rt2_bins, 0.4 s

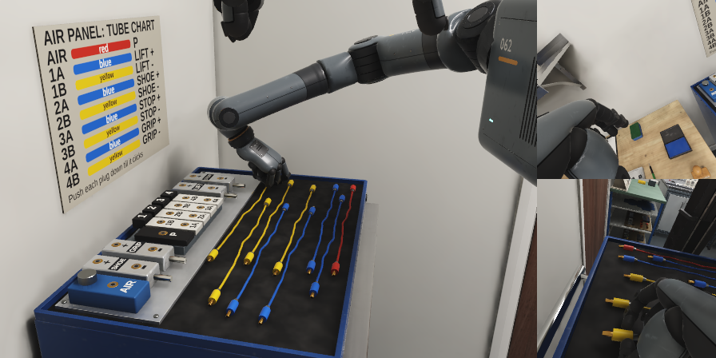R 470 -503 10, -4 -39 -92, -87 46 -16, 0, tips 17 34 107, 25 58 109, 6 44 66, -13 42 59. L 422 331 441, 0 0 -100, -100 0 0, 96, tips 17 13 122, 29 -106 123, 6 -107 125, -18 -107 121. Base. Camera 460 652 453, 1 -94 -35, -100 -1 0

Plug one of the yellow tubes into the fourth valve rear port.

0 128 128 146 128 128 128 255 128 128 128 128 128 128 128 128 129 128 128 130 128 128 128 128 128 128 0 128 128 128 128 128 128 128 128 128 128 128 128 128 128 128
